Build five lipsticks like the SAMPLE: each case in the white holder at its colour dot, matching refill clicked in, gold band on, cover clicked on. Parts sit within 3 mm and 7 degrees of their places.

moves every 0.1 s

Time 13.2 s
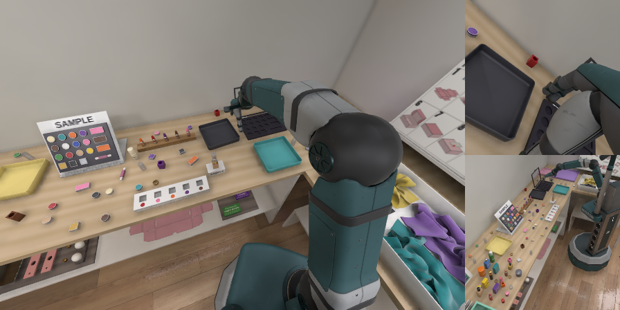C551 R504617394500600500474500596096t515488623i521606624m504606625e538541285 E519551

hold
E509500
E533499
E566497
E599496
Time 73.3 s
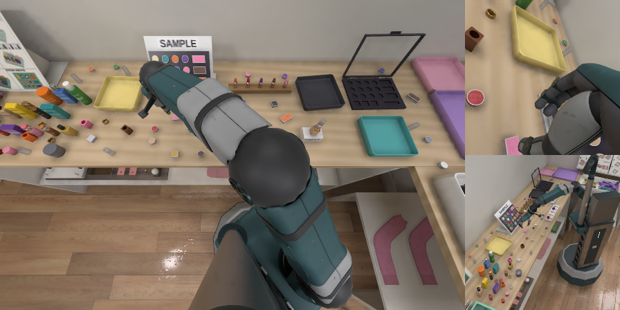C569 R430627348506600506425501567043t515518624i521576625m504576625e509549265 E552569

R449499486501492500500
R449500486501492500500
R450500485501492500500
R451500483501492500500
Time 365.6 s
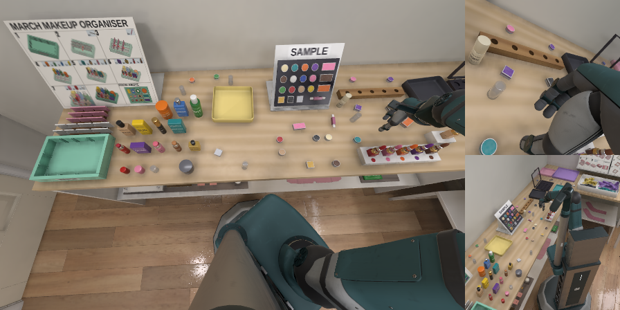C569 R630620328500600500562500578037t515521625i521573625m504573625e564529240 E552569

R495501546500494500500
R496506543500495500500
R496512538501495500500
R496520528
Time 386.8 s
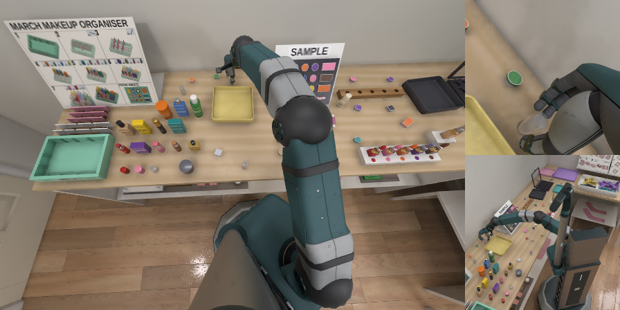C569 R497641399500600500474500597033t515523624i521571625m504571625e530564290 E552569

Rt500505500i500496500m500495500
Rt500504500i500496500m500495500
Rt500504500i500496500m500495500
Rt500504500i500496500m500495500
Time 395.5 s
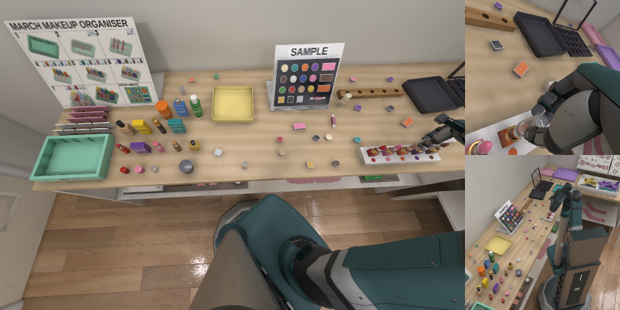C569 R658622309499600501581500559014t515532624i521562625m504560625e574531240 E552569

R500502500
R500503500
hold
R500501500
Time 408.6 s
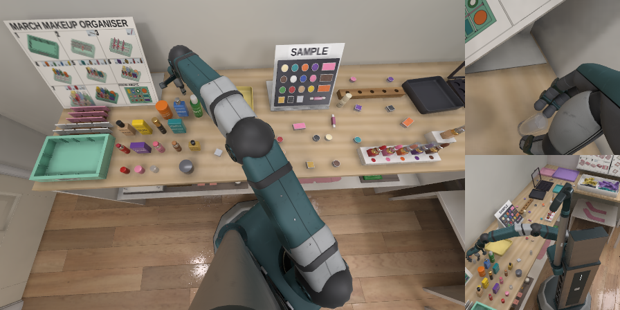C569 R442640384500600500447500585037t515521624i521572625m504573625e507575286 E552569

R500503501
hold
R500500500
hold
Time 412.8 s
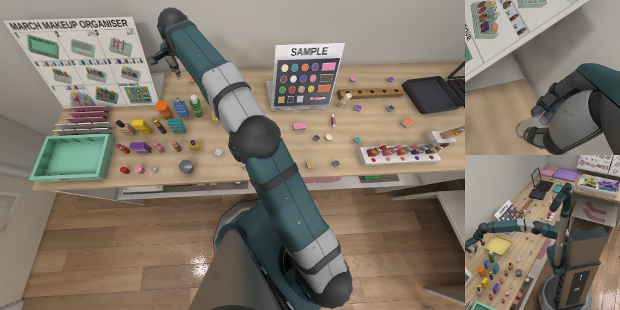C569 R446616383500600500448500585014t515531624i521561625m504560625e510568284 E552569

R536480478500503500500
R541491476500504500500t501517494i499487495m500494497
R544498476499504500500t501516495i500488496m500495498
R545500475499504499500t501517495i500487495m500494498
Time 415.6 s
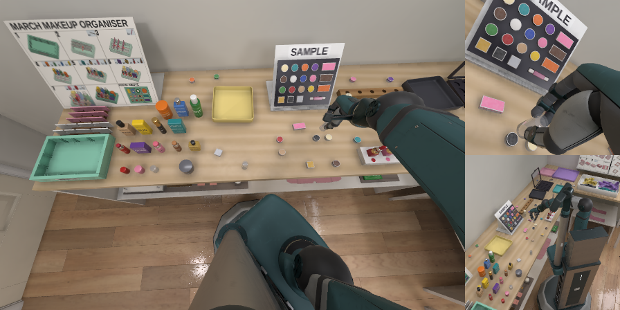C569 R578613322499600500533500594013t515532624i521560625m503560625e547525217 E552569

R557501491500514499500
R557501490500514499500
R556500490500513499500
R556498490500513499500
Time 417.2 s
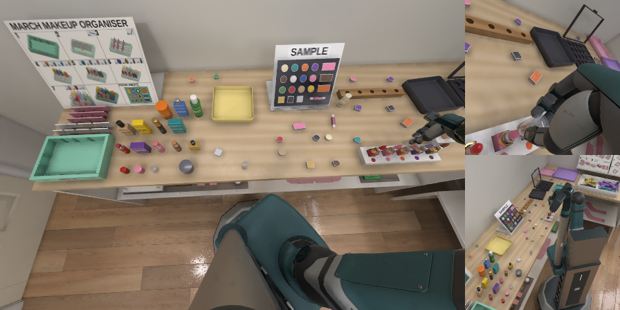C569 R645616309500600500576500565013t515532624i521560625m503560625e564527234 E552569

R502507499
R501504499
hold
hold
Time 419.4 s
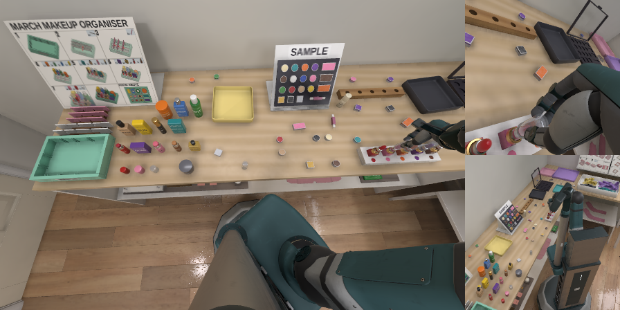C569 R644623309501600500575499566013t515532624i521560625m503560625e566528236 E552569

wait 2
R500501499
R500502499
R500502499
R500502500
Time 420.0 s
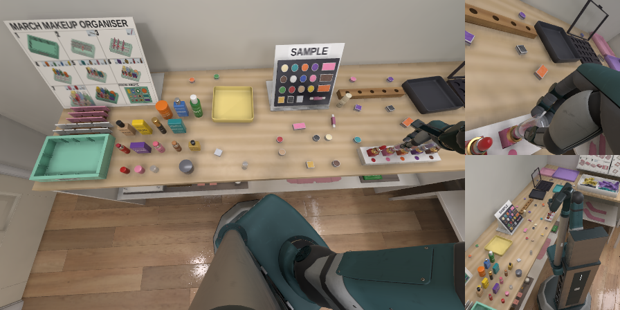C569 R644623309501600500576499566013t515532624i521560625m503560625e566528236 E552569

R500502500
R500503500
R500503500
R499504500
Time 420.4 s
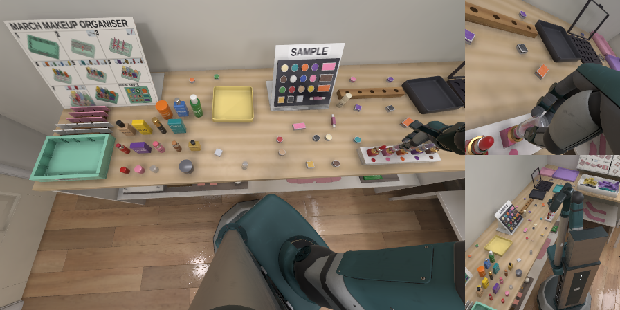C569 R645624309501600500576499566013t515532624i521560625m503560625e567528236 E552569

R499504500
R500504500
R501504500
R500504500t500520493m501491496
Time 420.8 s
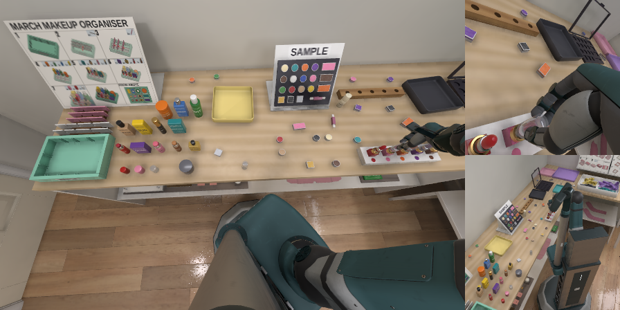C569 R644626309501600500575499566013t515532624i521560625m503560625e567529237 E552569

R500504500
R500503500
R501503500
R500503500
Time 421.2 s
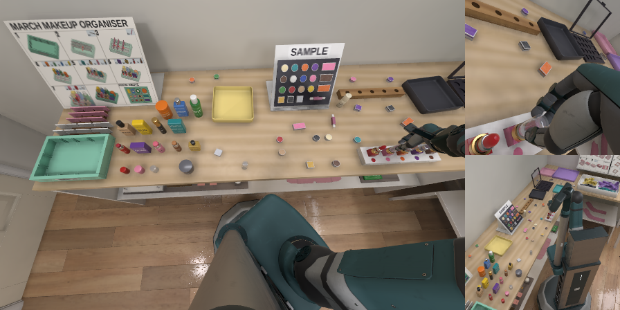C569 R644628309501600500575499566013t514532624i521560625m503560625e568529237 E552569

R500503500
R500503500
R500504500
R500504499
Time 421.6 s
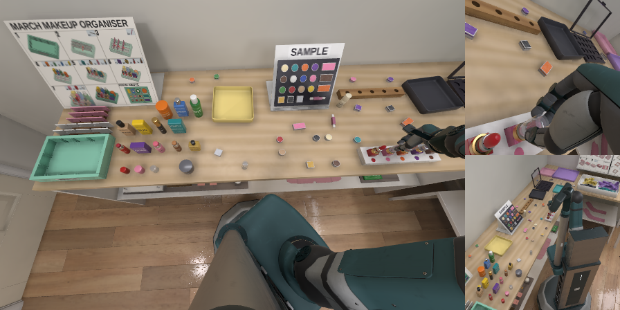C569 R645628309501600501575499566013t514532624i521559625m503560625e569529238 E552569

hold
R500500500
hold
hold
hold
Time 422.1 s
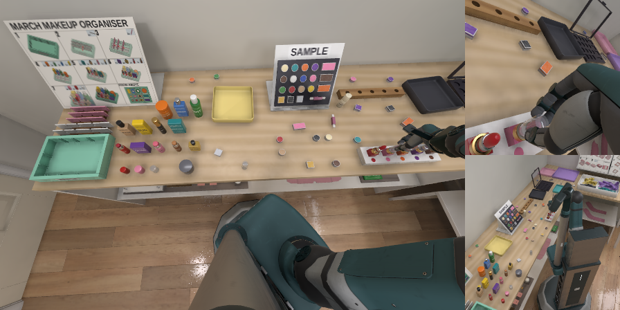C569 R645628309501600500576499566013t514532624i521559625m503560625e568529238 E552569

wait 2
R500500500
R500499500
R500498500
R499497500t502521493
R499497500
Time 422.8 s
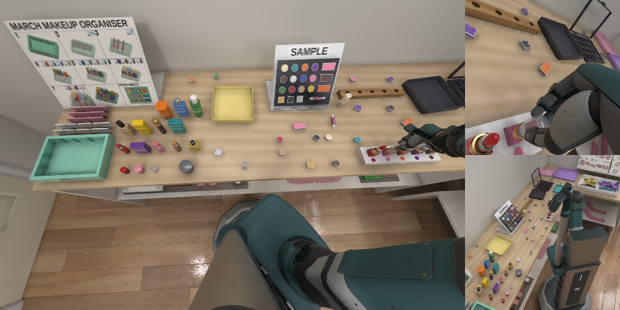C569 R644627308501600500576499566013t514532624i521559625m503560625e568529237 E552569

hold
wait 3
R500500500
R500501500
R500502500
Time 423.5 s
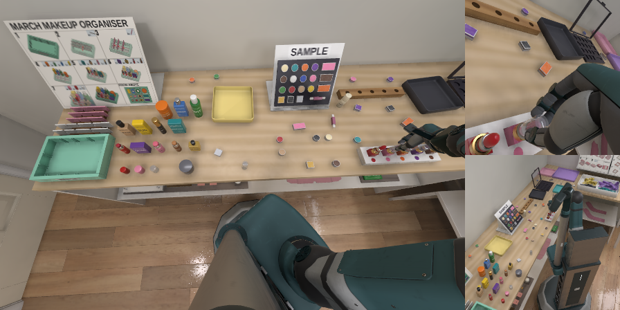C569 R644628308501600500575499566013t514532624i521559625m503560625e568529237 E552569

R501503500
hold
R500502500
R499502500
R500503501t503521493i500487495
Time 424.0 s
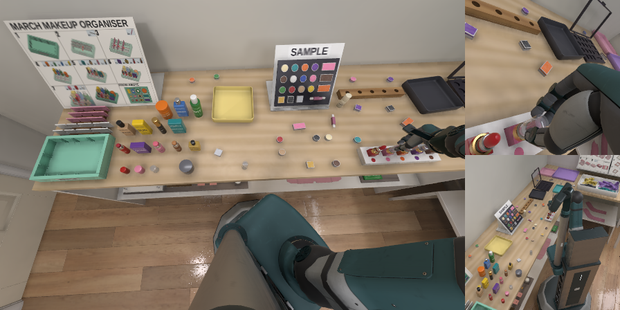C569 R645628309501600500576499566013t514532624i521559625m503560625e568529238 E552569

hold
R500500500
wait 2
R500500500500500500500
hold
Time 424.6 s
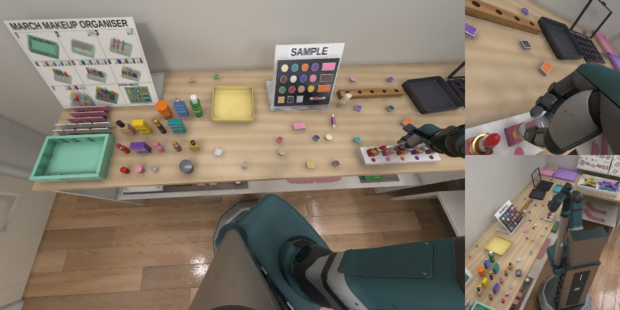C569 R645628309501600500575499566013t515531624i522559625m504560625e568529238 E552569

hold
Rt502516495i499490497m501493497
Rt501506499i500497499m500498499
Rt500499500i500501500m500501500
Rt500497500i500503500m500503500
Rt500495500i500505500m500505500
Rt500491500i499510500m500511500
Rt500493500i499509500
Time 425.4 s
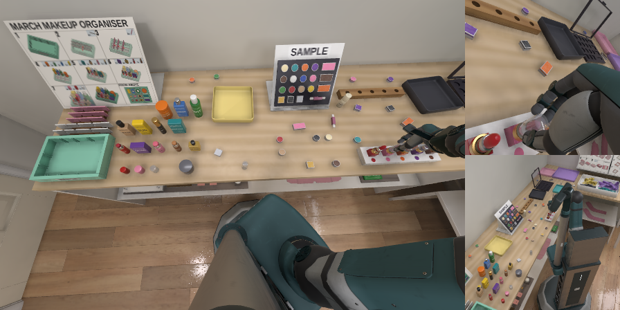C569 R645628309501600500575499566025t515526624i522565625m504566625e568529238 E552569

Rt500496500m500505500
hold
Rt501500500
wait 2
R499497500t500499500i500501500m501502500
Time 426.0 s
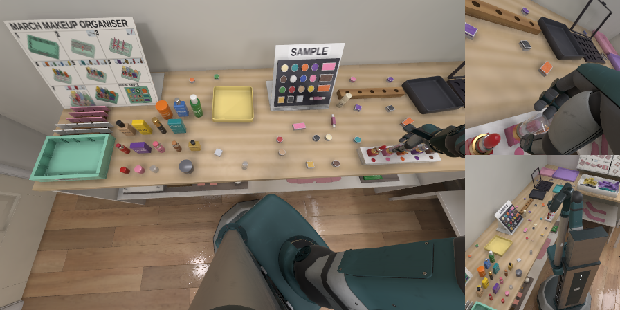C569 R645628309501600500575499566035t515522624i521571625m504571625e568529238 E552569

R499493499
R500487499
R499484499
R494482500499499501500
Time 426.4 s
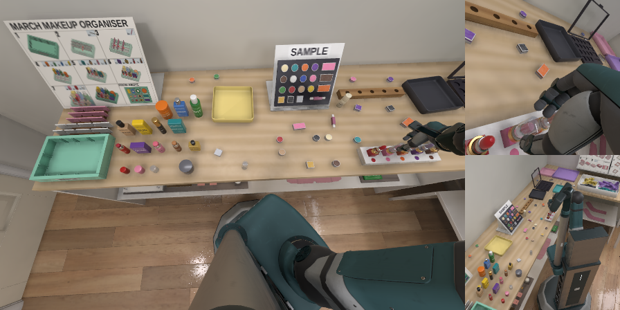C569 R644624308501600500575499566037t515521624i521572625m504573625e566528236 E552569

R488483501499498501500
R479489502499496501500
R471496504499495501500
R465500505499494501500
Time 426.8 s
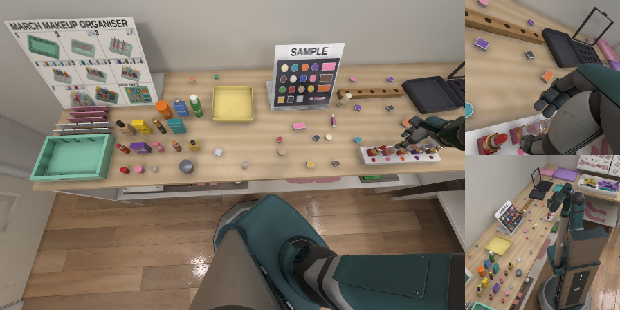C569 R636619309500600499572501569037t515521624i521572625m504573625e561527233 E552569

R461501506499493502500
R457500507498492502500
R453500508498490502500
R447500509498489502500
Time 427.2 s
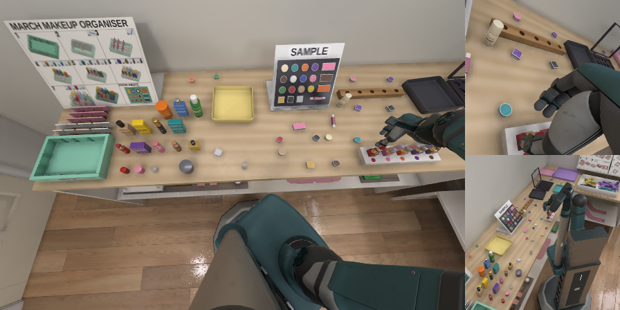C569 R619619311498600497563504577037t515521624i521572625m504573625e554525228 E552569

R443500509498488503500
R442500509497487503500
R442500509497487503500
R442499508498486502500
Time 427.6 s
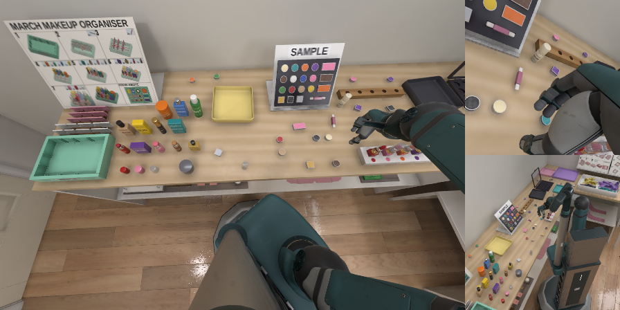C569 R597619314496600492548509587037t515521624i521572625m504573625e549525222 E552569

R441498506498486502500
R441498505497485502500
R442498504497485502500
R442499502498485501500
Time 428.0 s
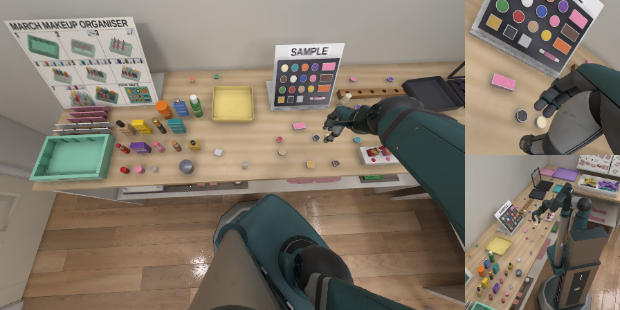C569 R574618316497599488529513595037t515521624i521572625m504573625e547525217 E552569

R440500500498484501500
R440501497498484501500
R440501494498484501500
R440500488498484501500
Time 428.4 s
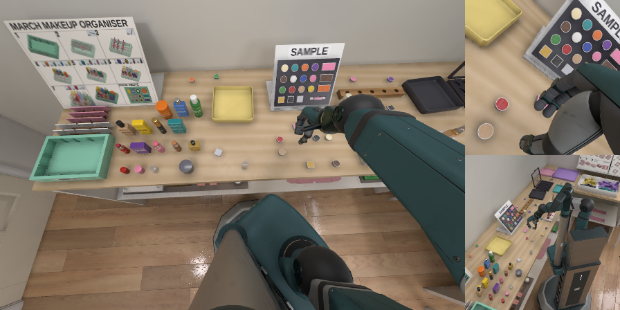C569 R552619314500599485506515599037t515521624i521572625m504573625e548525213 E552569

R441500483499484501500
R443499479499484501500
R445499477499483501500
R449499476500484501500
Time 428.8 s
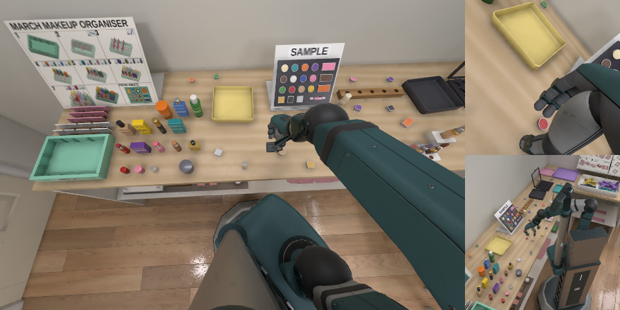C569 R530618306504599483482517597037t515521624i521572625m505573625e550526208 E552569

R453500475500485501500
R458506477500486501500
R464514481499487500500
R473523486499491500500
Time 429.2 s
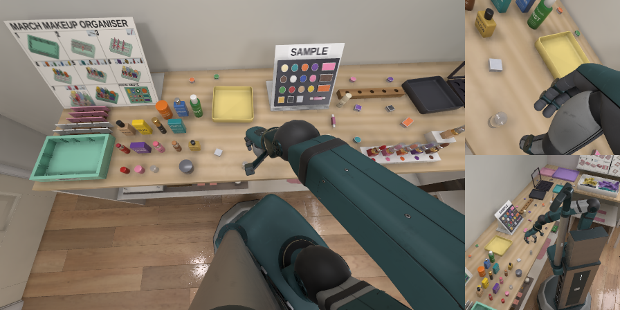C569 R515621298507599485463517591037t515521624i521572625m505573625e554526207 E552569

R483528491500495501500
R490529495
R494527498
R497523500
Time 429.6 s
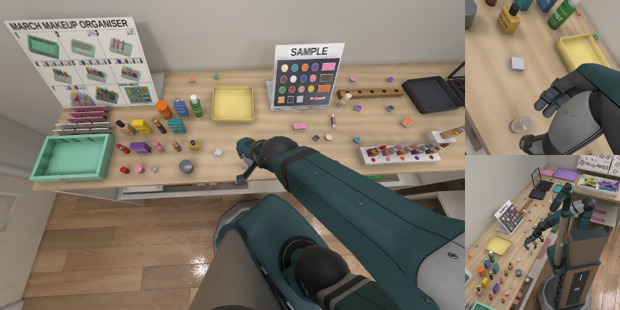C569 R510633295507599485459517590037t515521624i521572625m504573625e552525213 E552569

R499519500500500500500
R500514500
R501510499
R501507499
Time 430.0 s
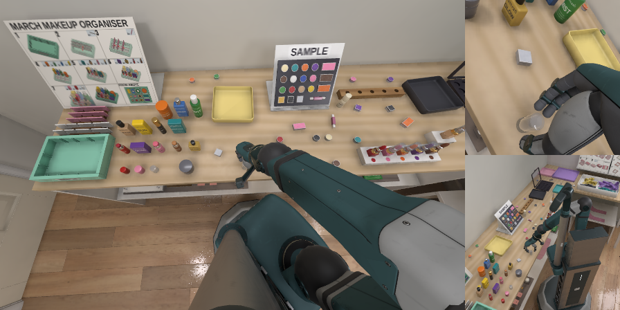C569 R510639295507599485459517589037t515521624i521572625m504573625e549525218 E552569

R500504499
hold
hold
hold
R499501501
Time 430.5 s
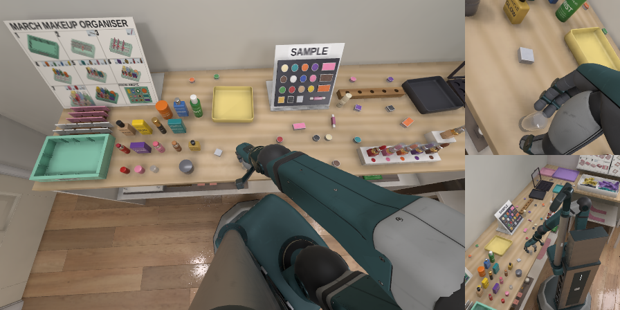C569 R510640295507599485459517590037t515521624i521572625m504573625e549525219 E552569

R499502502
hold
R500500501
hold
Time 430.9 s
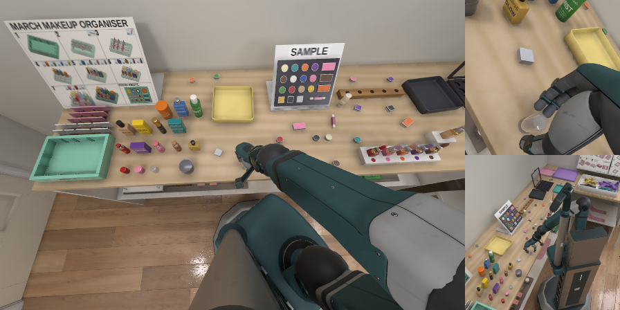C569 R510641296507599485459517590037t515521624i521572625m504573625e549525220 E552569

hold
Rt500505500i500496500m500496500
hold
Rt500505500i500496500
Rt500504500i500496500m500496500
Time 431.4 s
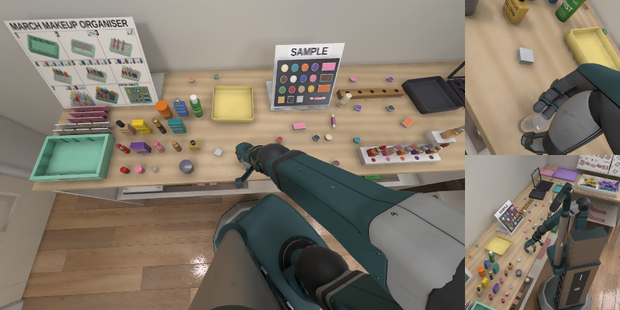C569 R510641296507599485459517590029t515525624i521569625m505569625e548525220 E552569

Rt500504500i500496500m500496500
Rt500504500i500496500
Rt500504500i500496500m500496500
Rt500504500i500496500m500496500
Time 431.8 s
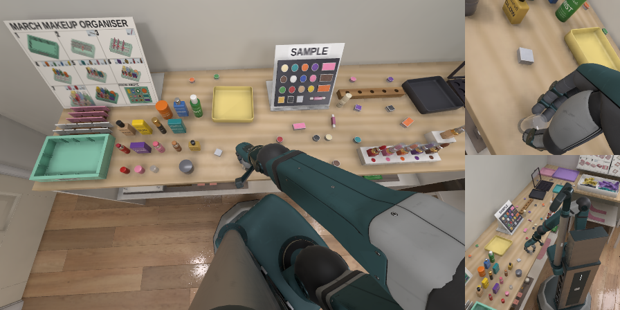C569 R510641296507599485459517590020t515530624i521564625m505565625e548525220 E552569

Rt500502500i500501500
Rt500499500i500501500m500496501
Rt500504499i500497499m499500500
Rt501513496i499491498m500498499
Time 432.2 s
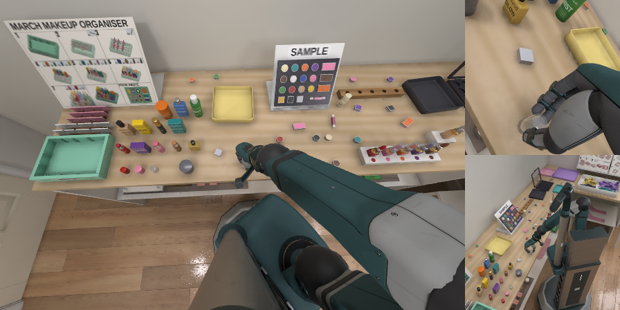C569 R510641296507599485459517590018t515530625i521564625m504562626e549525220 E552569

Rt501515496i499490498m500498498
Rt501515495i499490497m500496498
Rt501515495i500489496m500495498
Rt502516495i500488496m500494498
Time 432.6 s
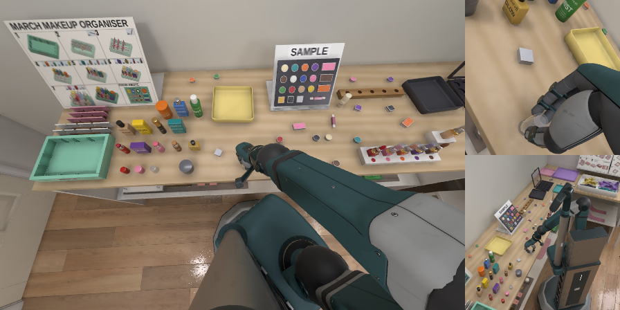C569 R510641296507599485459517590015t515533624i521562625m504563625e549525220 E552569

hold
Rt502517494
R500498500
R500495500t502518494i498488496
